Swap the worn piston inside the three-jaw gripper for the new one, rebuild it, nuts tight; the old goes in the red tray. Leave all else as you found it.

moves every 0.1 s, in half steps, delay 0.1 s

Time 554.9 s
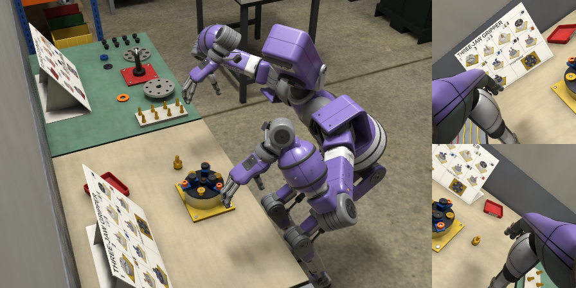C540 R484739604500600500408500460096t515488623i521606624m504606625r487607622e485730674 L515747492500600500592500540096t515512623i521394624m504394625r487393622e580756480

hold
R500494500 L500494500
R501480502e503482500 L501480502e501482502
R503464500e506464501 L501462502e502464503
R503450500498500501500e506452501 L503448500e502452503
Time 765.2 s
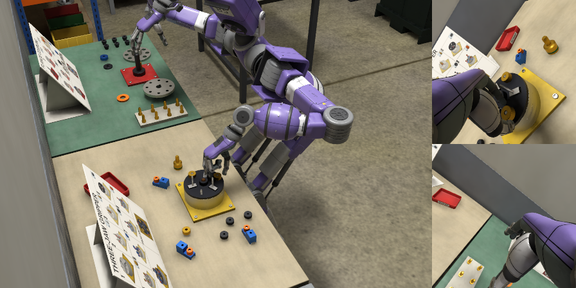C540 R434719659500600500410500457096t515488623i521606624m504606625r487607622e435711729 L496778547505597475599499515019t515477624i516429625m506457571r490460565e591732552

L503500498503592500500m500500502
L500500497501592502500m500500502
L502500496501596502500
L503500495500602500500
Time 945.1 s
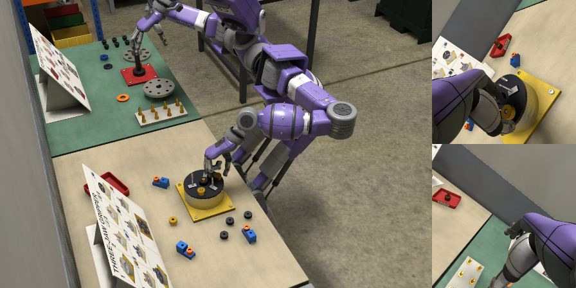C540 R434719659500600500410500457096t515488623i521606624m504606625r487607622e435710730 L496778546505597476598500519020t515477625i515429626m506456574r490459566e593729553

L493500498499390498500
L493500495499386498500
L495500497499384498500e360476457
L496498495499382498500
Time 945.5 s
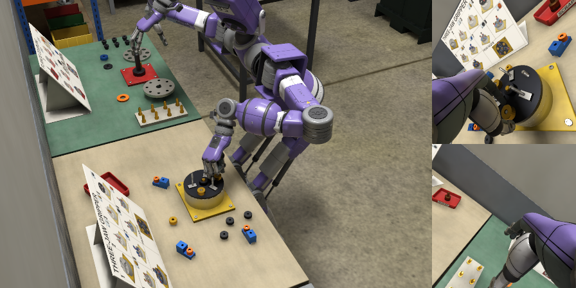C540 R434719659500600500410500457096t515488623i521606624m504606625r487607622e435710730 L495778546520597487556499583020t515477625i515428626m506456574r490459566e573726543

L499498496498384497500e381478484
Re500502500 L500502497499382496500e394460497
L502500496499386496500e414444507
L503502495500384497500e435454508
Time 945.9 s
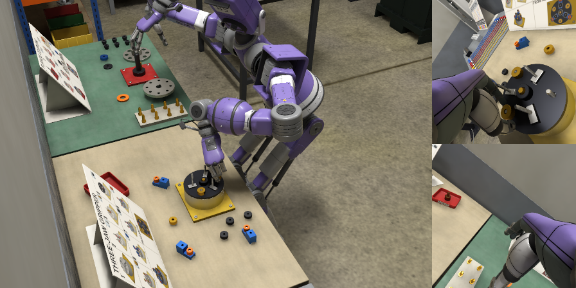C540 R434719659500600500410500457096t515488623i521606624m504606625r487607622e435710730 L495778546523597506478500598020t515477625i515429626m506456574r490459566e549720539

L503506495500390497500e452480507
L500506497500430497500
hold
L500500500500496500500
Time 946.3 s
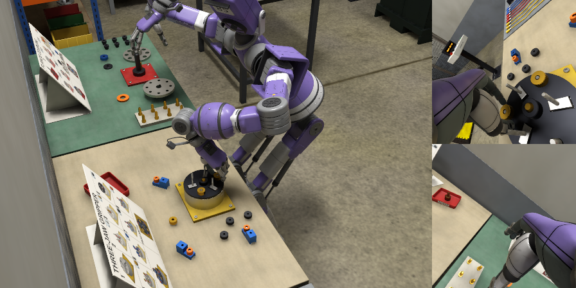C540 R434719659500600500410500457096t515488623i521606624m504606625r487607622e435711730 L495779545516597518425500567019t514476624i515429626m506456574r490459566e539715541

hold
Lt501497500i500504500
L498500501500504500500t501495500i500506500
L498500501500506500500i500506500
L498500501500506500500t500495500i500507500
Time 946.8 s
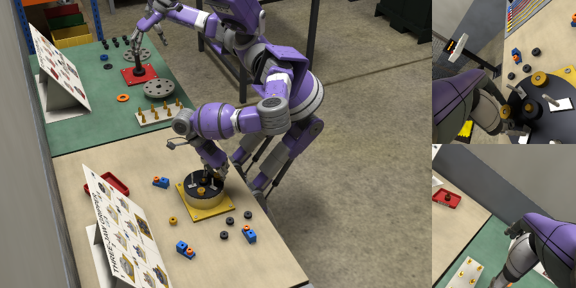C540 R434719659500600500410500457096t515488623i521606624m504606625r487607622e435711730 L495779545516597518426500567015t515474624i515432626m506456574r490459566e539715541

L500500500500508500500t500497499i500505499
L500500500500514500500t501488497i502514496m500500498r500500498
L500500500500524500500t502479493i504522492m500500497r500500497
L498500501500556500500t502476492i504524491m500500497e513492500
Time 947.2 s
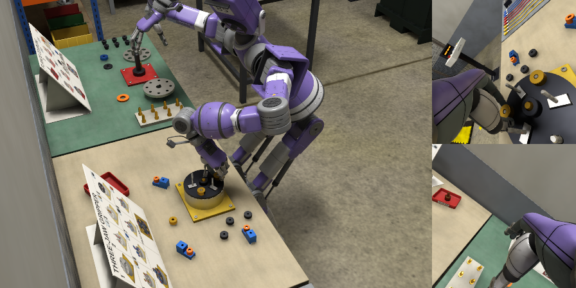C540 R434719659500600500410500457096t515488623i521606624m504606625r487607622e435711730 L495779545517597517430500572012t515472624i515435626m506456574r490459565e539715541

L497500502500592500500t502475491i504525490m500500497r500500497
L498498504500612500500m500500497r500500497
L499498506500616500500m500500497e574510498
L499500506500614500500m500500497r500500497
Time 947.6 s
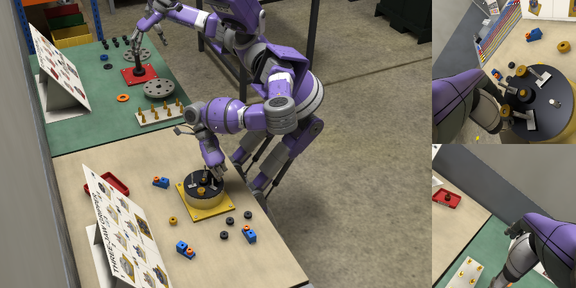C540 R434719659500600500410500457096t515488623i521606624m504606625r487607622e435710730 L495779546524597505480500598011t516471624i516435626m506456570r490459561e546715540

L499500506501616502500
L502500506501616502500m500500497r500499497
L504500505500614500500
L505500503500612500500t502476492m500500497r500499498e632562552
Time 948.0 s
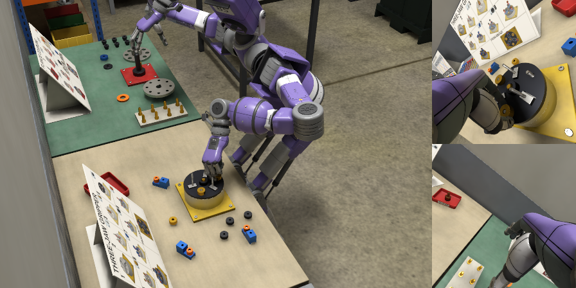C540 R434719659500600500410500457096t515488623i521606624m504606625r487607622e435711730 L495779546520597486558500581010t515471624i516435626m506456566r490459558e569723542

L505502503500610500500
L507502502500604500500e583510547
L506502501501596502500m500499499r500499499
L504502499503588500500
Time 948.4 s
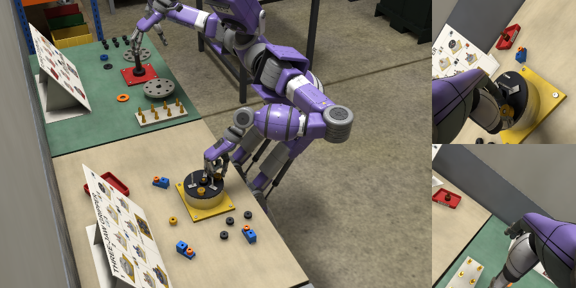C540 R434719659500600500410500457096t515488623i521606624m504606625r487607622e435711730 L496779546505597475599499517010t515471624i516435626m507456564r490458556e592732552

L504500499503588500500
L503500498502590499500
L503502498500596500500
L503502498502602499500
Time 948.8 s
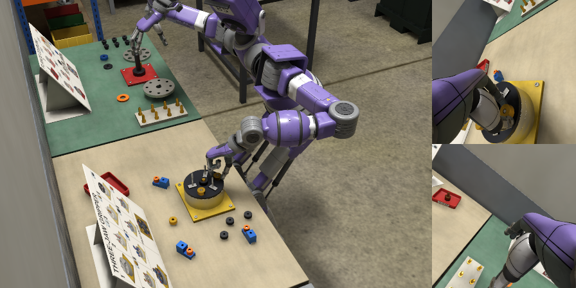C540 R434719659500600500410500457096t515488623i521606624m504606625r487607622e435711730 L496779546489597478590500456011t516470624i516435626m507455563r490457556e594730554

L503502498502608499500
L502502496502612499500
L502502496499618498500
L502500496499618498500
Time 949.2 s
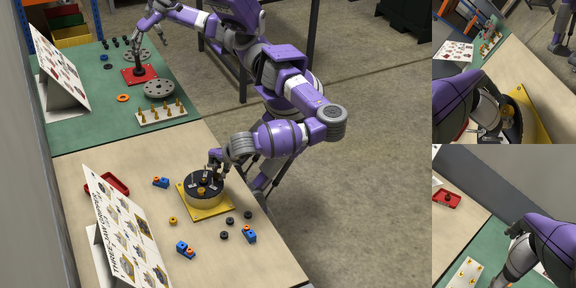C540 R434719659500600500410500457096t515488623i521606624m504606625r487607622e435711730 L496779546477597491537500407011t515470624i516435626m507455563r490457556e582727547

L500502497499618498500e390480467
L498502497499614498500
L499500498499590498500e418482486
L499500498500548497500
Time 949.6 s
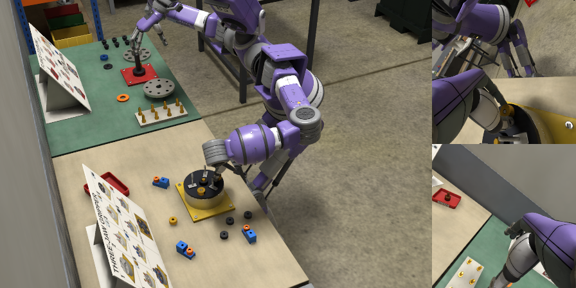C540 R434719659500600500410500457096t515488623i521606624m504606625r487607622e435710730 L496779546477597511456500410011t515471624i516435625m507455563r490457556e561724540

L500500500499514498500
Lt501479493i503521493
Lt500487496i501514496m500500499
L500500500500498500500t500493498i501507498
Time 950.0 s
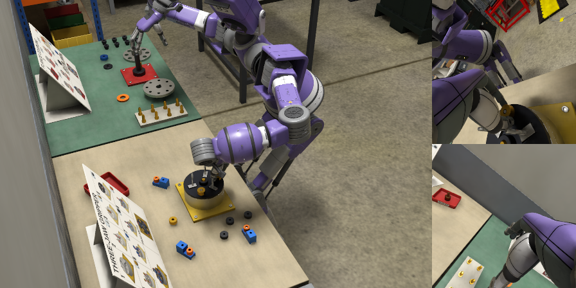C540 R434719659500600500410500457096t515488623i521606624m504606625r487607622e435710730 L496779546481597516438500421011t516471624i516435625m507455563r490457556e555723540

L500498500500494500500t500499500i500501500m500500501
L500496500500486500500t500501500i501499500m500500501
L501494502500476500500t500501500i500499500
L501494502500454500500t500501500i500499500
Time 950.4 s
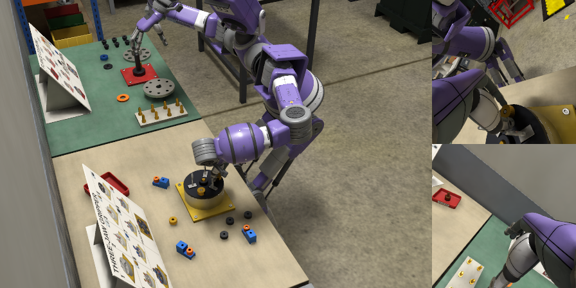C540 R434719659500600500410500457096t515488623i521606624m504606625r487607622e435710730 L496779546480597514443500418014t515473625i516433626m507455563r490457556e556723540

L502494503498422501500t500502500i500498500
L504498505500400500500t500505500i500495500m500501504r500501504
L504498505500394500500t500504500i500496500m500502507r500503506
L501500504500392500500t500502500i500498500m500502508r500503507
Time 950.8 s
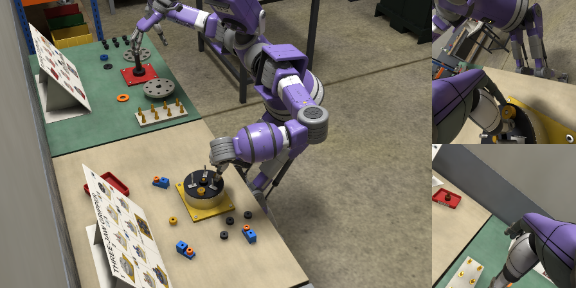C540 R434719659500600500410500457096t515488623i521606624m504606625r487607622e435710730 L496778546476597501496500400019t515477625i516430626m507456565r490458558e569725542

L498500504500390503500m500500506r500501506e595524543
L498500504500392503500m500499504r500500504
L498500504501394502500m500500502e569518542
L495498504501398502500i499500500m500500502r500500502
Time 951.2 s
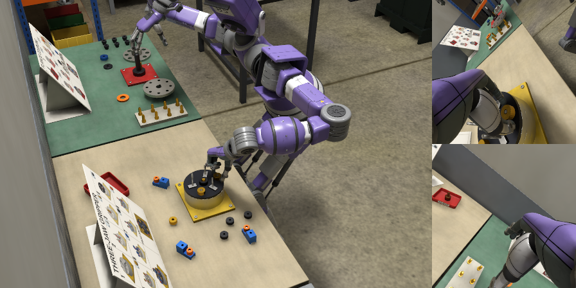C540 R434719659500600500410500457096t515488623i521606624m504606625r487607622e435711730 L496778546483597483567499426020t515478625i516429626m507456573r490460565e588729549

Re500500503 L495498504500404503500e534506524
L495500504498406501500
L494498502498410501500
L496500501498408501500
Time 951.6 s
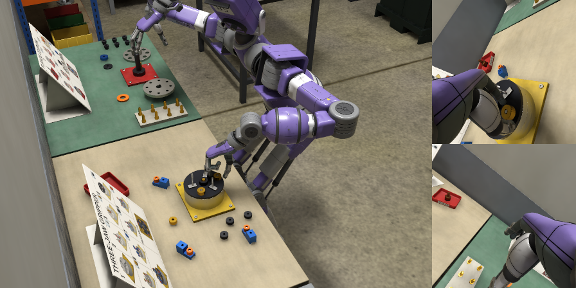C540 R434719659500600500410500457096t515488623i521606624m504606625r487607622e435711730 L496778546498597476599499485020t515478625i515429626m507457574r490460566e595730554

L494502499498406501500
L493506498498400501500
L495506497498418501500
L498504497498454501500
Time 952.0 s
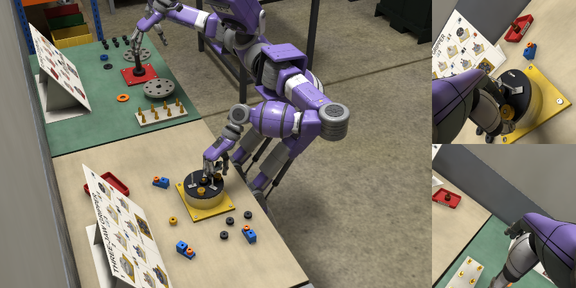C540 R434719659500600500410500457096t515488623i521606624m504606625r487607622e435711730 L495779546512597479587500549020t515478625i515429626m507457574r490460566e586728549

hold
hold
hold
L500500500499504498500t500494500i500507500
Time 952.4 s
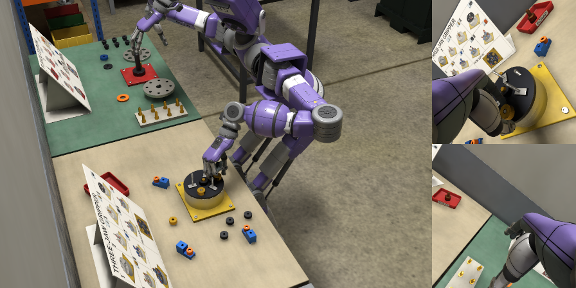C540 R434719659500600500410500457096t515488623i521606624m504606625r487607622e435711730 L496779546514597480580500559020t515478625i515429626m507457574r490460566e581727546

L500500500499506498500
L500500500500506500500i501508500
L500500500500508500500t500495500i500503500
L501502502500514500500t501492498i502511497m500500499r500500499
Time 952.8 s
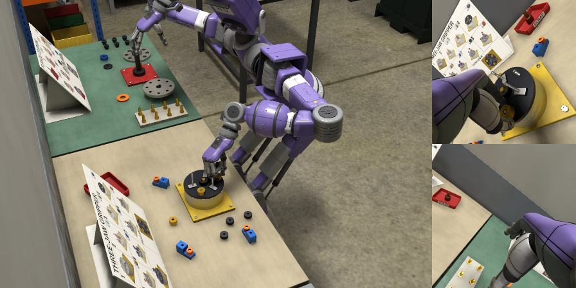C540 R434719659500600500410500457096t515488623i521606624m504606625r487607622e435711730 L495779546514597479583500556013t515473625i515434626m507457574r490460566e581727546

L501502502500522500500t501482494i503519493m500500497r500500497
L504502502502554499500t502476491i504526489e551514529
L505502503502582499500i504525490m500500497r500500497
L504500502501580502500t502480493i504523492m500500497r500500497
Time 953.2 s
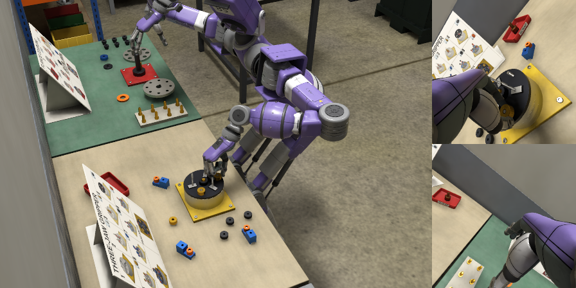C540 R433719659500600500410500457096t515488623i521606624m504606625r487607622e435711730 L496780546509597477595499531010t515471624i515435625m507456572r490460564e587728549

L503500500500558503500t502478493i505525491m500500497r500500497
L503500500501546502500m500500497r500500497
L504500502500546500500t501481494i503522492m500500497r500499497
L504500502502546499500t502483495i500519493m500500497
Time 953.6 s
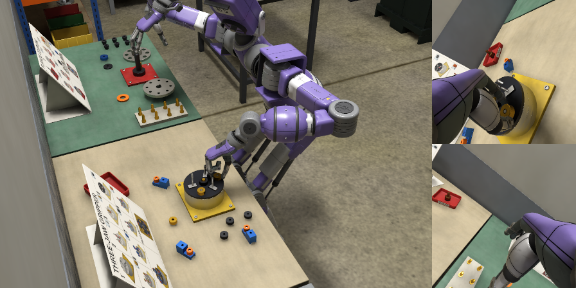C540 R434719659500600500410500457096t515488623i521606624m504606625r487607622e435711729 L496779546497597475599500490010t515471624i519436626m507456568r490460560e595729554

L503500500502544499500t503481494i501522492m500500497r500499497
L503500500500544500500t503478493i503524491m500500497r500499498
L503500500500546500500t502480493i503522492
L503500500500546500500t501488497i502515496m500499498r500499499
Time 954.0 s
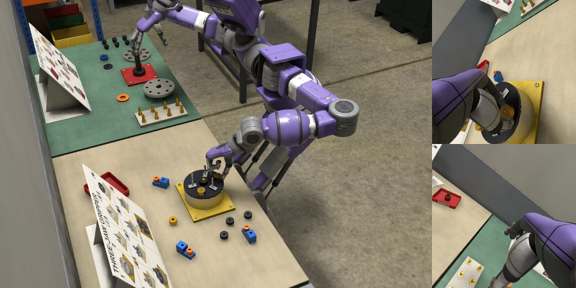C540 R434719659500600500410500457096t515488623i521606624m504606625r487607622e435711730 L496780546489597477591501459010t515471624i515436626m507456564r490458557e595728554

L502500499500546500500t502486496i503517495r500499499
L503500500499544498500t501488497i502515496r500499499
L503500500499544498500t500490497i502513496
L502500499500546500500
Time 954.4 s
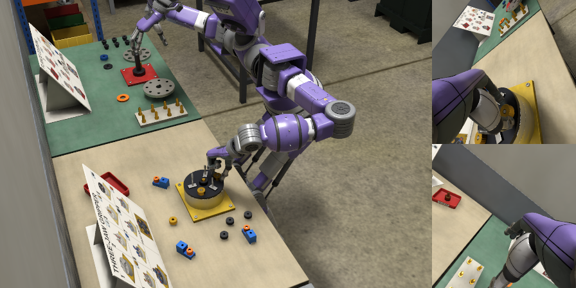C540 R434719659500600500410500457096t515488623i521606624m504606625r487607622e435711730 L496779546483597482574500432011t516471624i515435626m507455563r490457556e592728552

L502500499500546500500
L502500499500544500500
L502500499499544498500i502512497
L502500499499544498500
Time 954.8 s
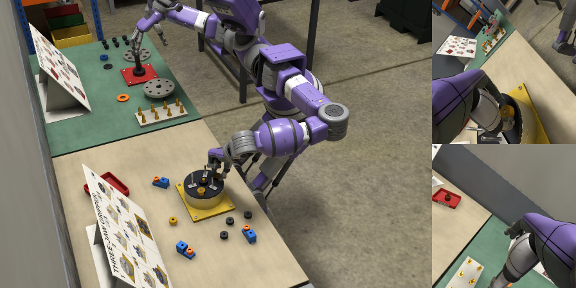C540 R434719659500600500410500457096t515488623i521606624m504606625r487607622e435711730 L496779546478597488548500412012t517472624i515436626m507455563r490457556e586728549

L502500499500544500500
L500500497502544499500t498489497i502514496
L500502497500544500500t498486496i503516495
L498502497499546498500t498484496i503518494
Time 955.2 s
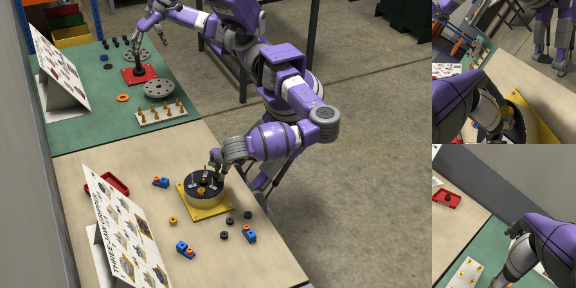C540 R434719659500600500410500457096t515488623i521606624m504606625r487607622e435711729 L496779546476597496518501402011t518472624i515436626m507455563r490457556e579727545

L498502497499544498500t497482495i503520493e458492485
L498502497499544498500t497480494i504522492
L498502497500542500500t496478492i504525490
L496502498500534500500
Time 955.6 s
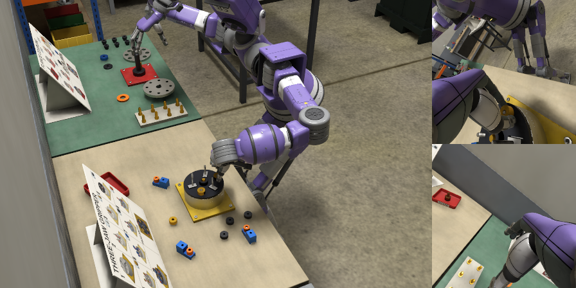C540 R434719659500600500410500457096t515488623i521606624m504606625r487607622e435710730 L496779546476597504487500401010t520471624i515436626m507455563r490457556e570726542

L498500501500486500500
R500498500 Lt494479493
L501500502
hold
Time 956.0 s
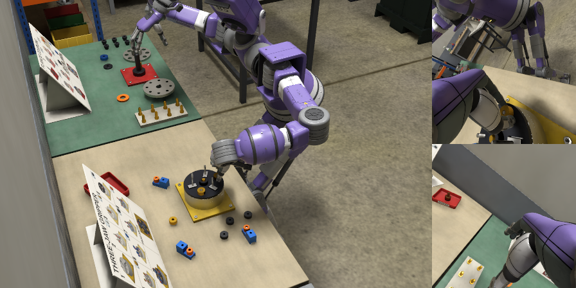C540 R434719659500600500410500457096t515488623i521606624m504606625r487607622e435711730 L496779546475597503489501401010t518471624i515436626m507455563r490457556e570726542

hold
Lt497488497i502514496
Lt500499500i500501500
L497498500497500500500t500501500i500499500
L497494500t500501500i500499500
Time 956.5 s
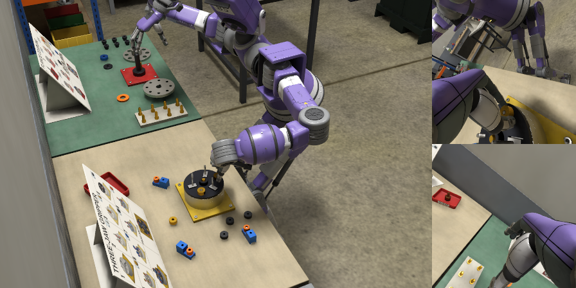C540 R434719659500600500410500457096t515488623i521606624m504606625r487607622e435710730 L496779546475597503489500401012t519472624i515435626m507455563r490457556e570726542

L498480501t499502500i500499500
L500462500t499502500i500498500
L500450500500498500500t498505500i500494500m500500502r500501503
L496448495500488500500t498504500m500501507r500502506
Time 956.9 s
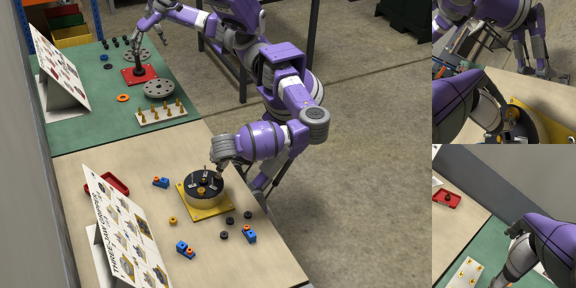C540 R434719659500600500410500457096t515488623i521606624m504606625r487607622e435710730 L496774546476597502489499401015t518474624i515433626m507455563r490457556e570726542

L477454480500454500500t498503500i500497499m499501509r500503507
L455466462500420500500t498501500r500502506
L443482453500398500500m500500502r500500504
L441492454501388502500m500500502r500500503
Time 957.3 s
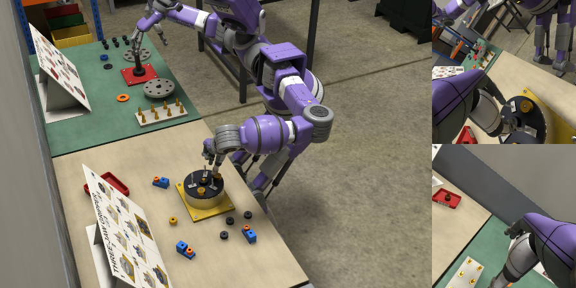C540 R434719659500600500410500457096t515488623i521606624m504606625r487607622e435710730 L490766540477597492528499404021t516478624i515428625m506457571r490460563e572725543

L444498458501388502500m500500502
L445500459498388501500r500500501
L449500461498392501500m500500502
L449500461498392504500
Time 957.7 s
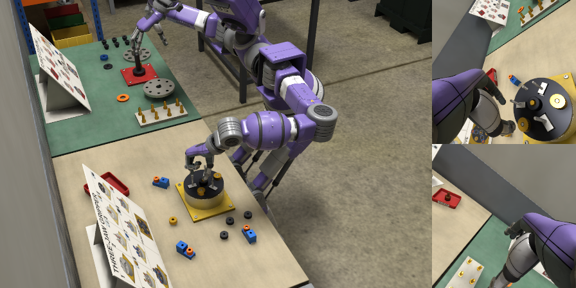C540 R434719659500600500410500457096t515488623i521606624m504606625r487607622e435710730 L479765531490597478588498452021t515478624i515428625m506457573r490460566e575725544

L450500463498396504500e460494485
L449500461498396501500e437490481
L449502458498390501500e413488480
L451510457497390500500e394490484
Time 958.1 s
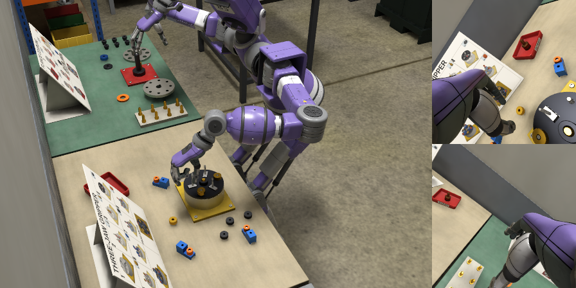C540 R434719659500600500410500457096t515488623i521606624m504606625r487607622e435710730 L470765523507597478597499525021t515478624i515428625m506457574r490460566e567724541

L452522459496388501500e379490491
L454538460497386500500
L461558467497388500500
L473576475496390498500
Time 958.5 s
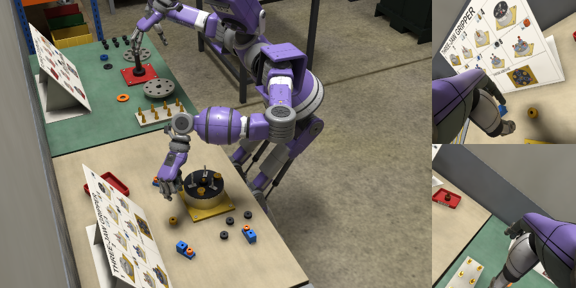C540 R434719659500600500410500457096t515488623i521606624m504606625r487607622e435710730 L461771515521597490550498586021t515478624i515428625m506457574r490460566e544722539

L486574486496416498500
L495564494496448498500e441522519
L499540498499478498500
hold
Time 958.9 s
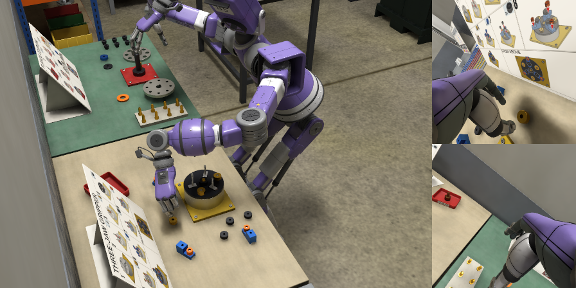C540 R434719659500600500410500457096t515488623i521606624m504606625r487607622e435710730 L459785513524597500502500600021t515478624i515428625m506457574r490460566e524727543

hold
hold
L502516499t500504500i500496500
L502532499
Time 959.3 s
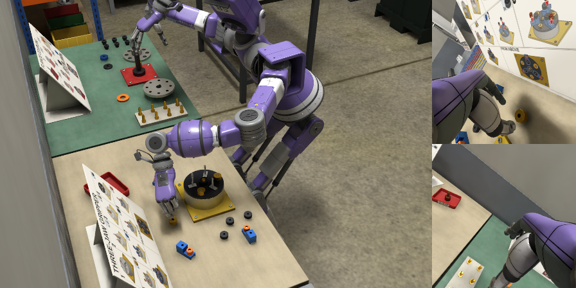C540 R434719659500600500410500457096t515488623i521606624m504606625r487607622e435710730 L459786513525597500501499600021t515478624i515428625m506457574r490460566e522728544

L502546499t500504500
L502546499
L502540499
L500526500
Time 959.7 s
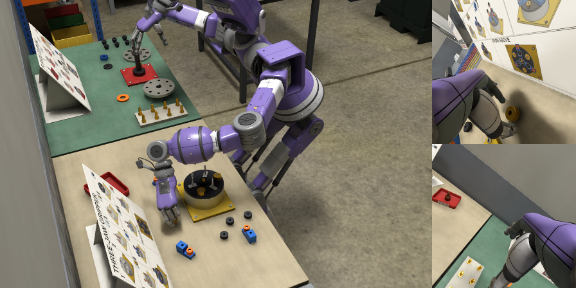C540 R434719659500600500410500457096t515488623i521606624m504606625r487607622e435710730 L459794512525597500501499600027t515482624i515424625m506457574r490460566e522732544

L500514500
hold
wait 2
L500500503t500494500i500504500
L498498504
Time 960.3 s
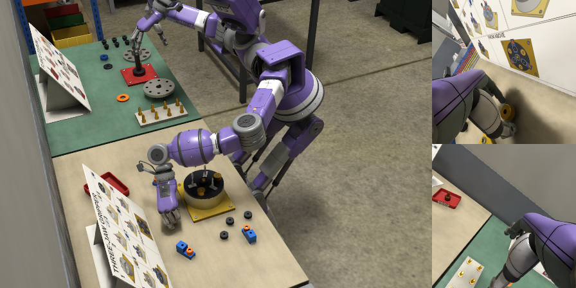C540 R434719659500600500410500457096t515488623i521606624m504606625r487607622e435710730 L459797512525597500501499600027t515482624i515424625m506457574r490460566e521733545

Lt500494500i500504500
Lt500495500i500504500
Lt500496500i500504500
Lt500496500i500504500
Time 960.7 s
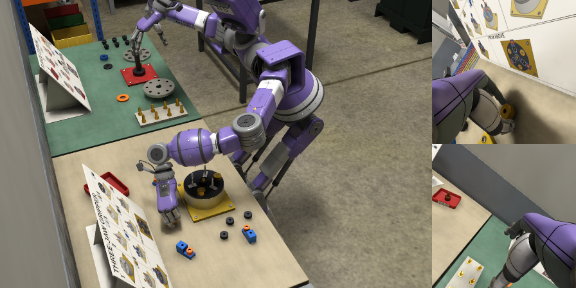C540 R434719659500600500410500457096t515488623i521606624m504606625r487607622e435710730 L459797513525597500501499600017t515475624i515429625m506457574r490460566e521733545

Lt500496500i500504500
Lt500496500i500504500
Lt499500500i500504500
Lt500496499i500503499
Lt500490497i501509497m500500497r500500498
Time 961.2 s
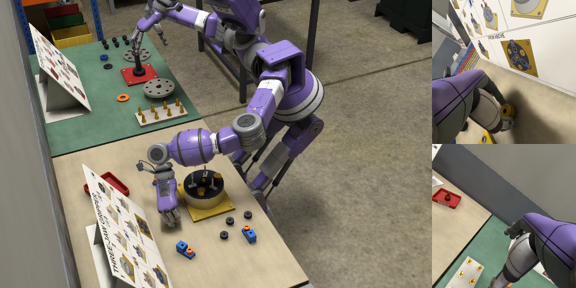C540 R434719659500600500410500457096t515488623i521606624m504606625r487607622e435710730 L459797513525597500501499600012t515472625i515433626m506457574r490460566e521733545

Lt502483495i502515496r500500497
Lt502483495m500500497
Li503515496m500500497r500500497
Li503516495m500500497r500500497
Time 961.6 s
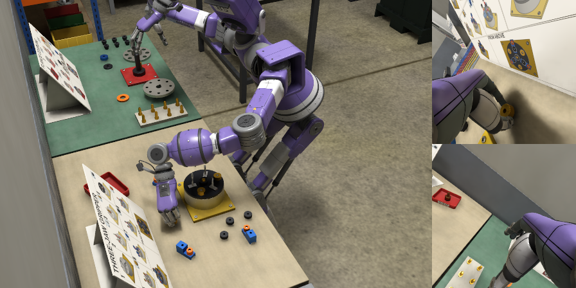C540 R434719659500600500410500457096t515488623i521606624m504606625r487607622e435710730 L459797513525597500501499600010t515470624i515434625m506457572r490460563e521733545

Lt502484495i502516495m500500497
Lm500500497r500500497
L500498500
L500488500m500500497r500499497
